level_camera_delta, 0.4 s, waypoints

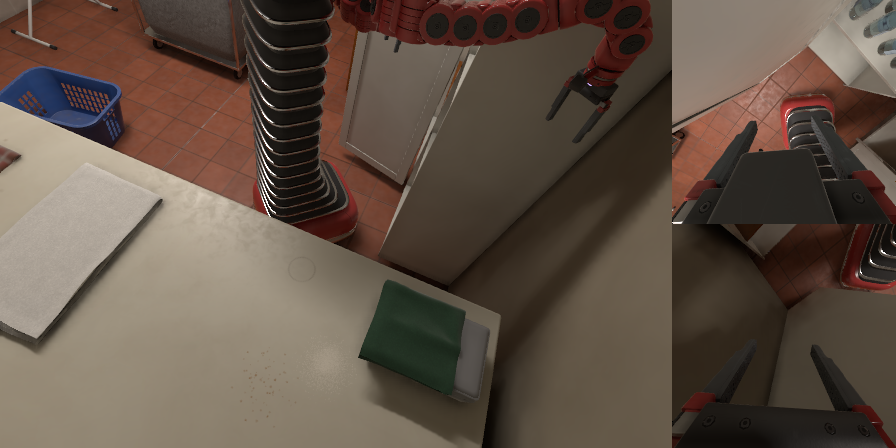R 644 554 676, 12 99 -2, -43 7 90, 80. L 336 834 1437, 0 100 0, 38 0 -92, 80. Camera 1750, 10 84 53, 99 -12 0

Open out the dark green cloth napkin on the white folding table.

R492479354476491478500
